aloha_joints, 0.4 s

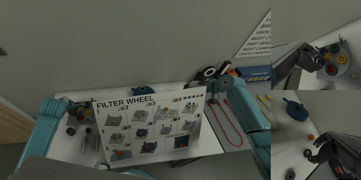R joints 38 23 -24 70 53 -65 -38, 565 -217 55, 0 0 -100, 69 72 0, 44, tips 15 17 124, 24 76 125, 6 76 125. L joints -10 15 8 123 -9 -84 44, 360 390 55, 0 1 -100, -69 -72 0, 27, tips 15 -26 124, 24 -68 125, 6 -68 125. Torso joints 370. Base. Head 10 52. Camera 122 14 619, 60 11 -79, 18 -98 0
[-0.168, 0.263, 0.143, 2.149, -0.162, -1.457, 0.775, 0.28, 0.015, -0.026, 0.124, 0.024, -0.068, 0.125, 0.006, -0.068, 0.125, 0.666, 0.402, -0.411, 1.220, 0.933, -1.127, -0.664, 0.46, 0.015, 0.017, 0.124, 0.024, 0.076, 0.125, 0.006, 0.076, 0.125, 0.370, 0.000, 0.000, 0.000, 0.181, 0.909]

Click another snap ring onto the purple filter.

[-0.179, 0.256, 0.145, 2.126, -0.160, -1.422, 0.782, 0.12, 0.018, -0.052, 0.114, 0.022, -0.054, 0.121, 0.006, -0.054, 0.120, 0.665, 0.402, -0.411, 1.220, 0.933, -1.127, -0.664, 0.46, 0.015, 0.017, 0.124, 0.024, 0.076, 0.125, 0.006, 0.076, 0.125, 0.370, 0.000, 0.000, 0.000, 0.180, 0.909]
